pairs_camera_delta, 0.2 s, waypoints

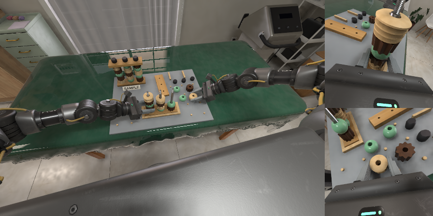R 183 -68 717, -76 27 59, 11 -84 53, 45. L -63 -8 635, 83 -8 55, 40 77 -49, 45. Camera 599, 0 -54 -84

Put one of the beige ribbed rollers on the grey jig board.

R: position x=+0 y=-1 z=+0 grip=-3 | L: position x=+0 y=+1 z=+3 rotation rx=-0.2 ry=-0.4 rz=+0.3 grip=-10
